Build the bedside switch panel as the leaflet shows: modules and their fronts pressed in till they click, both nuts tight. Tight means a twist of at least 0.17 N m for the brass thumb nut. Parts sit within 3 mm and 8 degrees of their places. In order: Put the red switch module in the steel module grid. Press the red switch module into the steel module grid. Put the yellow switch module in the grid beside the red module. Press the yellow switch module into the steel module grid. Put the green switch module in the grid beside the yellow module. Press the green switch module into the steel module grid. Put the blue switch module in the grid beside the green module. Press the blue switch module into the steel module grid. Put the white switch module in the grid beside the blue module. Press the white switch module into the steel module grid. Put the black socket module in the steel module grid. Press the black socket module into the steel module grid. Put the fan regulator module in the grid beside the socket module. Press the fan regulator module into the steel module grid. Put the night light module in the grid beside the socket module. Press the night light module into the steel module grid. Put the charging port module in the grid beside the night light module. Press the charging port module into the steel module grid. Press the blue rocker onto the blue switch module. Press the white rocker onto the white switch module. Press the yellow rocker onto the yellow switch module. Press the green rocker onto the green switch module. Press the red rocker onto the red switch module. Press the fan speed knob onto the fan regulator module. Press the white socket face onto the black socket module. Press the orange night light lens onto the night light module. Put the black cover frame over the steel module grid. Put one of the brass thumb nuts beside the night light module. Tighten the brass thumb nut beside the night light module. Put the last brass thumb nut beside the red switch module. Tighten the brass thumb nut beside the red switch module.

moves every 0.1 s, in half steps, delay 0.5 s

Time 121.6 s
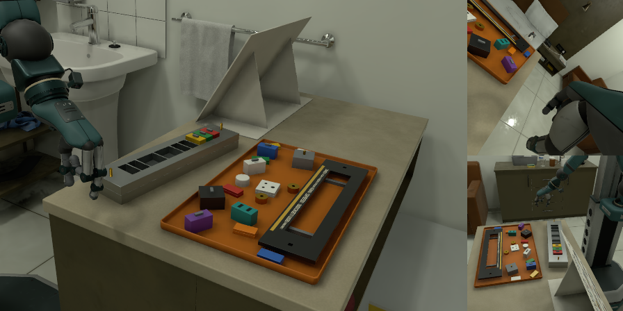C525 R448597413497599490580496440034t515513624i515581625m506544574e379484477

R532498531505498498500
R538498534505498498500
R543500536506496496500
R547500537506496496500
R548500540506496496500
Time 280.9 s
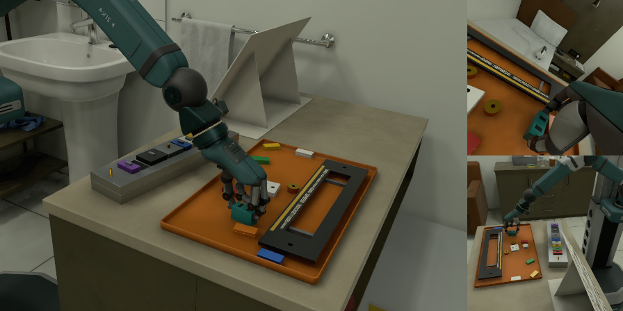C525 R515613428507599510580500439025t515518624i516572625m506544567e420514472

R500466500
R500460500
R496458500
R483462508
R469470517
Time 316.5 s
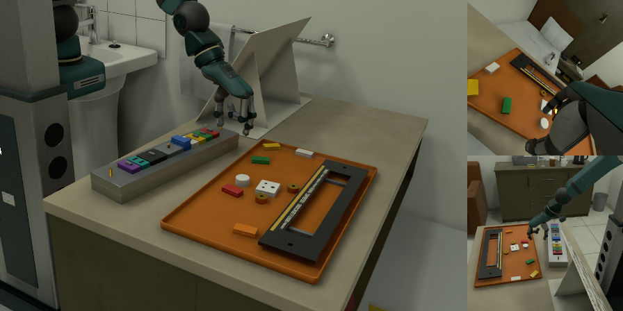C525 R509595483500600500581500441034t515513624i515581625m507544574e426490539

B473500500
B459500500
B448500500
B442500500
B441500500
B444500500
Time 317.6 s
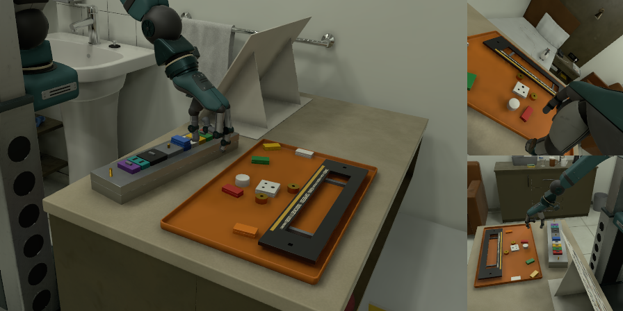C525 R496595458500600500581500441034t515513624i515581625m507544574e413490514

hold
hold
hold
hold
hold
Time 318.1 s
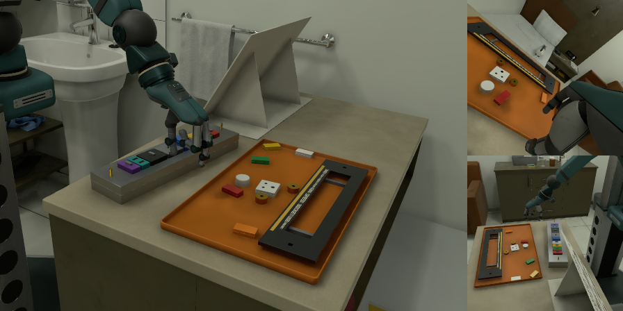C525 R488595443500600501581500441034t515513624i515581625m507544574e405490499

hold
R501500503500500500500
R505500504
R511500509
R516502513501498498500
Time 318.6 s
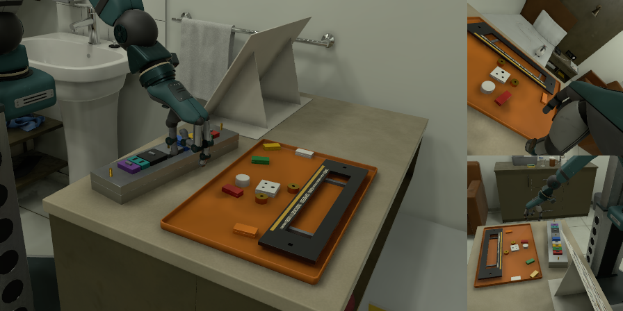C525 R488595444500600500581500441034t515513624i515581625m507544574e405490499

R519502521503498499500
R521502526503498499500
R527502529503498497500
R532504531503498497500
R540506534503498497500
R543506538503496497500
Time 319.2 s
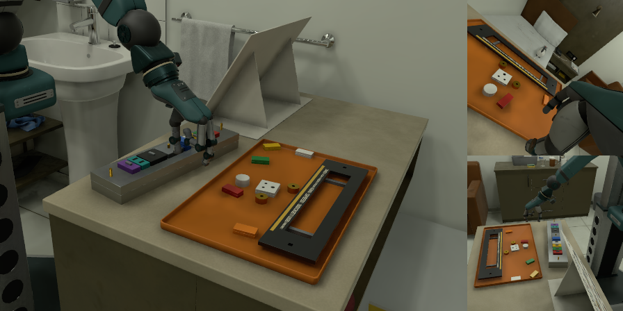C525 R490595445501600501581500441034t515513624i515581625m507544574e406490500

R543506542503496497500
R545508547505496498500
R551508548504496495500
R555508549504496495500
R556506552506496496500
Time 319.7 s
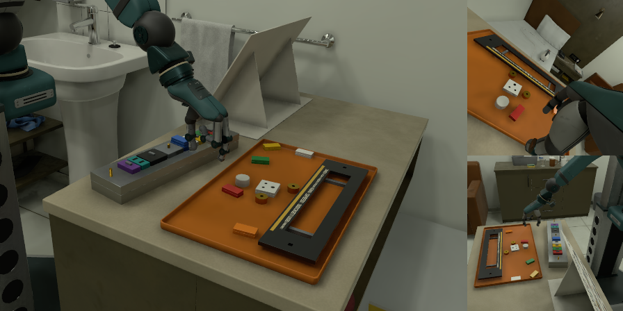C525 R498596453502600504582500443034t515513624i515581625m507544574e410492501

R556508557506496496500
R558510557506494496500
R559510556504494495500
R561508552504496495500
R561508552505496498500
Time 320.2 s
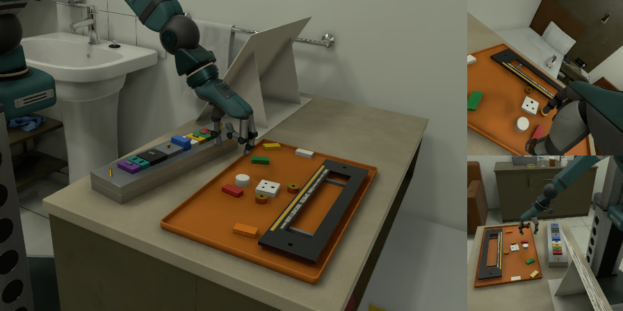C525 R510598465505600508584500446034t515513624i515581625m507544574e416495504

R559510551505496498500
R557510550503496497500
R554508547504496495500
R549506547503496497500
R546506541503496497500
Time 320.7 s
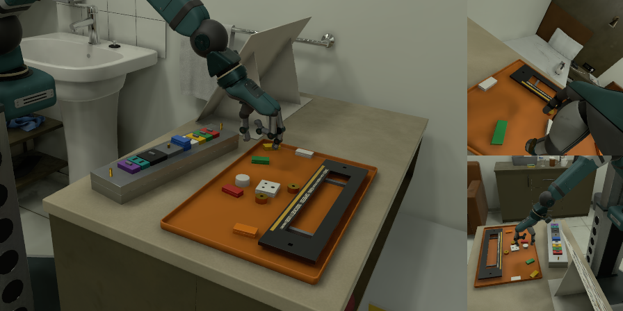C525 R526600479507599513587500450034t515513624i515581625m507544574e425501507

R543508538
R541510532503498497500
R538512529
R530514526503500497500
R524514521
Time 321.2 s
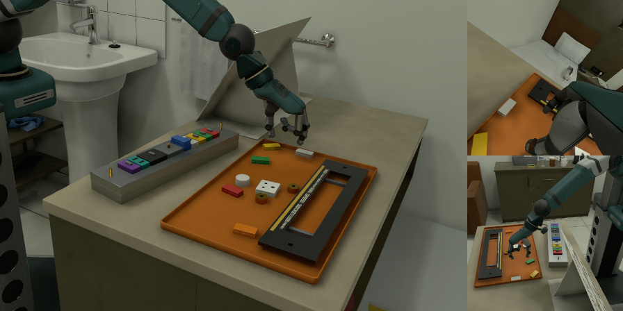C525 R541603492508598517588501453034t515513624i515581625m507544574e433510511

R519512517
R514510513501500498500
R509508508501500498500
R506504507
R503500503
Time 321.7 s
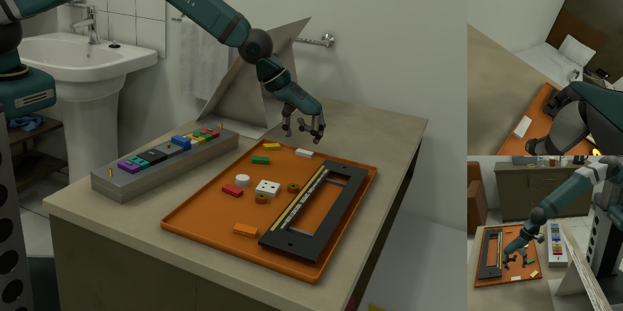C525 R551606500509598520589501455034t515513624i515581625m507544574e439518514

hold
hold
R498500499
R497504501
R497508501501502498500
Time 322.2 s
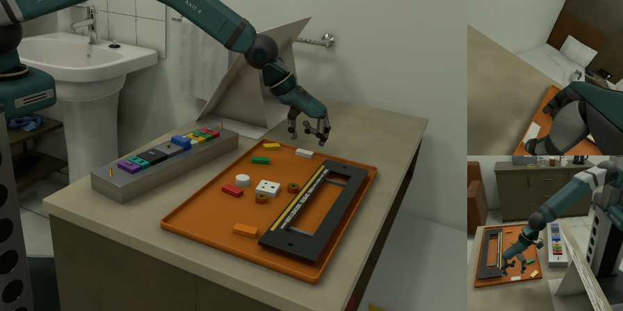C525 R554608503510597521589500455034t515513624i515581625m507544574e442522515

R497512501
R496512500
R497510501502502501500
R497510501
R498512499
R498512499
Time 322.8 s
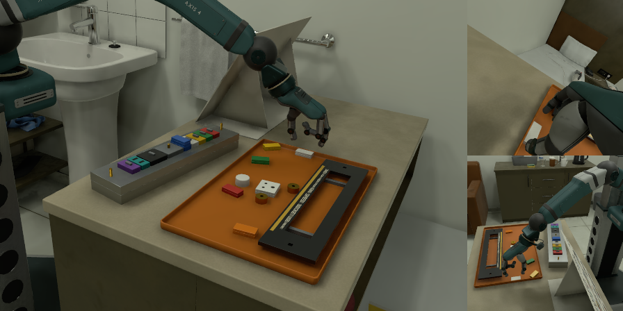C525 R554609504511597521589500455034t515513624i515581625m507544574e442521515

R500512500
R500512500
R500510500
R500508500
R499506502
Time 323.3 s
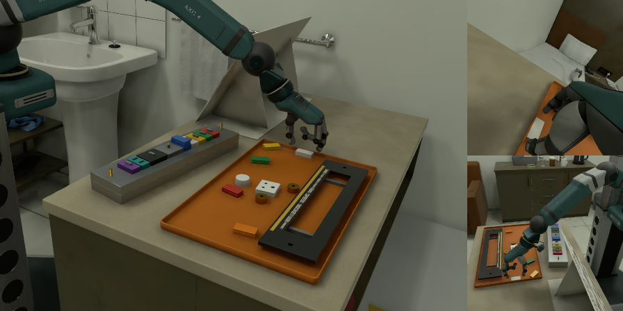C525 R553612504511597522589500454034t515513624i515581625m507544574e442522515

R499504502
R500504500
R500504500
R500504500
R499504502
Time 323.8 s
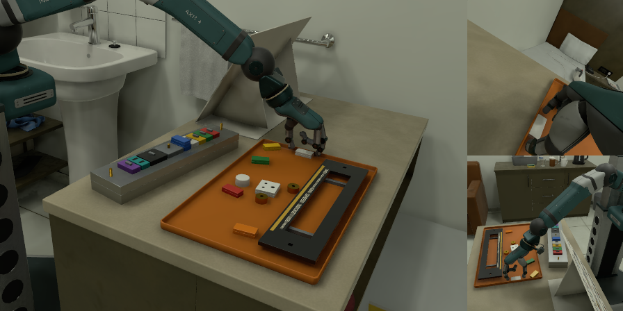C525 R553615504511597522589500454034t515513624i515581625m507544574e443524515

R500504500
R500504500
R498504499
hold
R500506500
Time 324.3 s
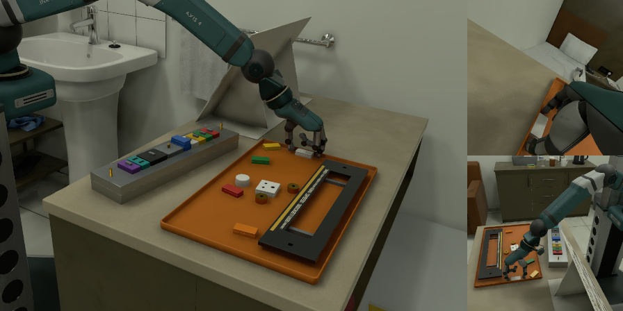C525 R553616504511597522589500454034t515513624i515581625m507544574e443524515

R500500500t500499500
hold
hold
Ri500501500
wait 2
Rt500505500i500495500
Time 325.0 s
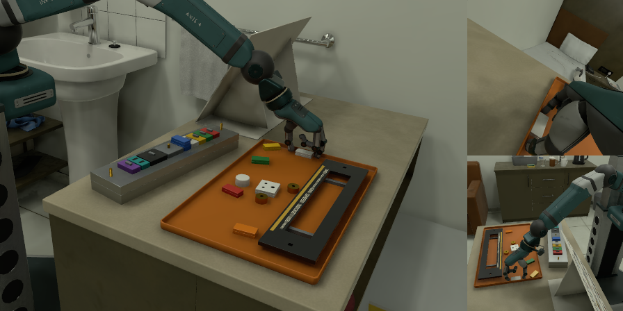C525 R553617504511597522589500454034t515513624i515580625m507544574e443525515

hold
Rt500505500i500495500
Rt500504500i500495500
Rt500504500i500495500
Rt500504500i500495500
Rt499500500i500498500
Rt500507499i501493499m500500499
R500500500t501514497i502486496m500500497
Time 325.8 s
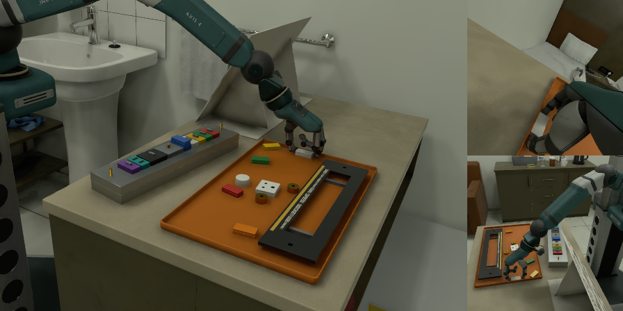C525 R553617504511597522589500454029t515516624i515577625m507544574e443525515

R500498500t501520496i502481495
Rm500500497
Rt501514497i501487497m500500497
Rt501508499i501492499m500500497
Rm500500497
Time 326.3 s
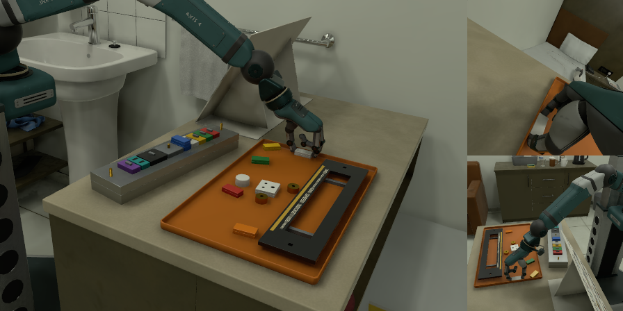C525 R553617504511597522589500454024t515519624i515572626m507544574e443525515

Rm500500497
Rm500500497
hold
R499496502m500500497
R499490502
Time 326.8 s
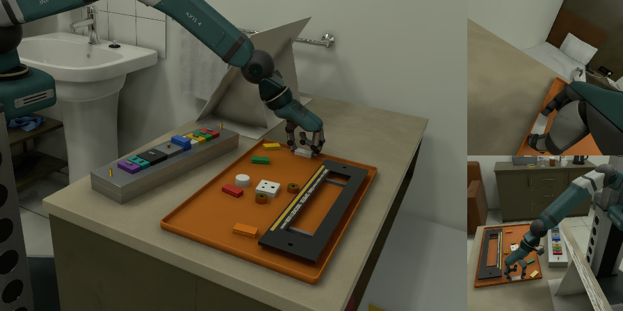C525 R553616504511597522589500454023t515520624i516572625m507544569e443524515

R499484502
R500480500
R498474499
R497468497
R495464496
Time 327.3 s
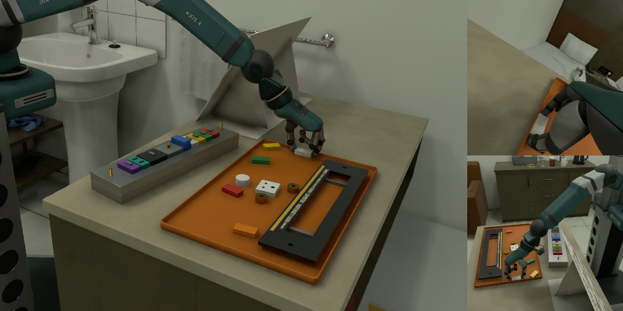C525 R553616504511597522589500454023t515520624i516571625m507544564e443524515

R488464493
R476470490498502499500
R463476484
R455484479500504500500
R449488476499504502500
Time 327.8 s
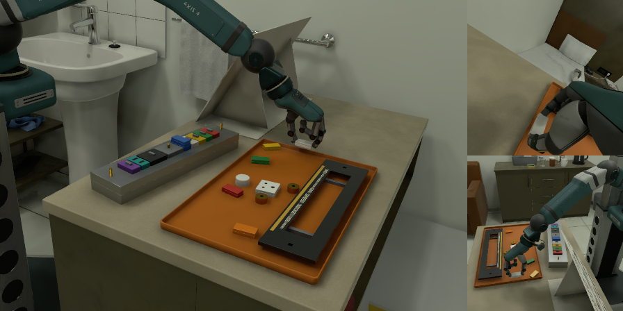C525 R553609504511597522589500454023t515520624i516571625m507544563e441521515

R445490477499504502500m500501499
R444490474497504501500
R441490470
R441492470497504503500
R439496470498504504500t501509498
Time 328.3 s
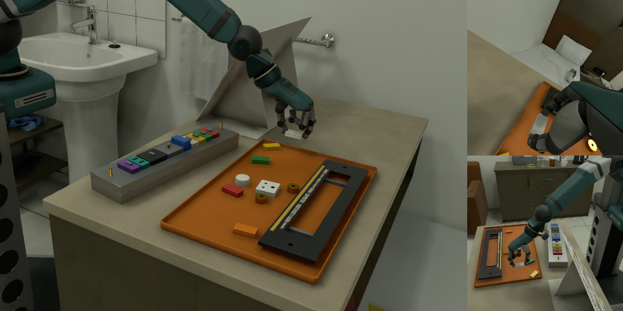C525 R544603500512597521588499452023t515520624i516571625m507544563e435512514

R437496473498504504500
R435492474497504503500i500491498
R431492479499504502500t501510499i500490498
R431494488500506500500t501509499i500491498
R432494497502506501500
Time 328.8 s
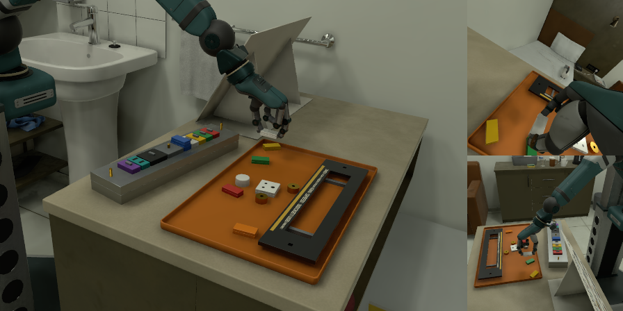C525 R529600492512597519586499449023t515520624i516571625m507545562e426501512

R435496505502506501500
R440498509502506501500t501511498i502490498
R444500509502504501500t501509499i502492499
R447500508502504501500
R450500505503504499500t500509498
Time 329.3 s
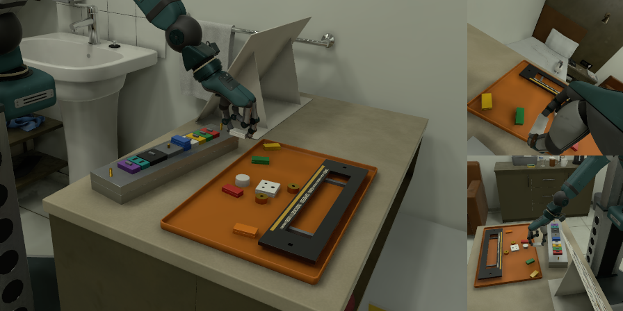C525 R511599487513598517583499445023t516520624i514571625m507545562e415492512

R452502506502504501500i501491498
R456504505502504501500
R463506506
R467510506500502500500
R477514503
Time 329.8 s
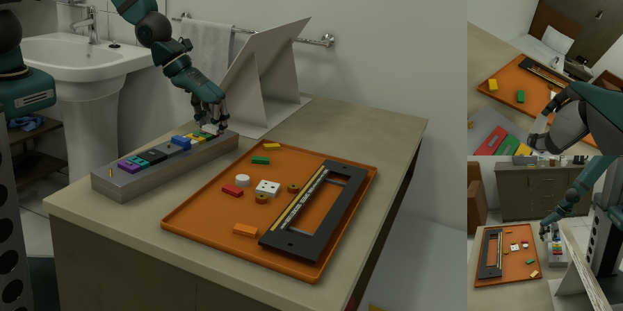C525 R496598489514597518581499441023t516520625i515572626m507545562e405486514

R487516501
R494516499
R496510498
R498506499
hold
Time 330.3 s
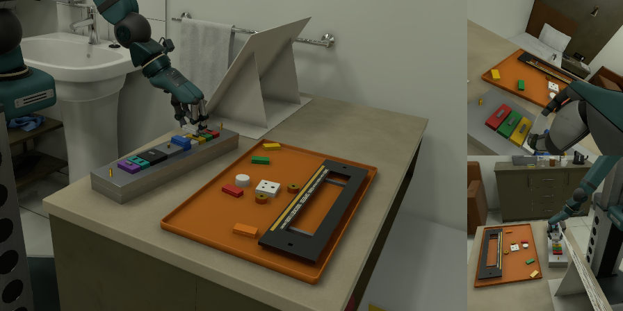C525 R485600491515597519579499439023t516520624i515571625m507545562e399483515

hold
hold
hold
hold
hold
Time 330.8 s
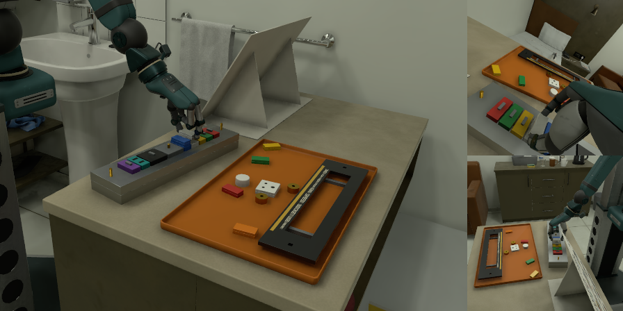C525 R484603491515597518579500439023t516520624i515571625m507545562e400483515

hold
R502502501
R502504501
R502504501
R500504500
R500506500
hold
R502504501
hold
R501502498
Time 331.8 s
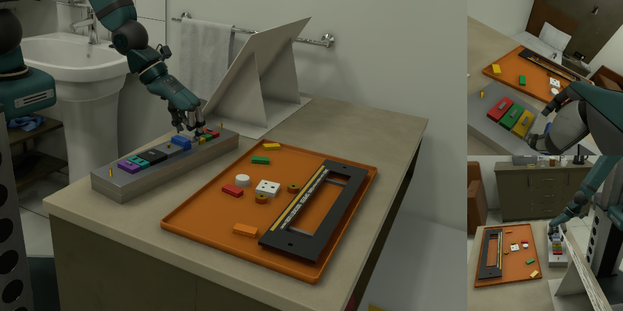C525 R484604491515597519579500439023t516520624i515571625m507545562e401484515

R500502500
R500504500
R500504500
R500504500t500511498i501491498
R500506500t500513498i501489498
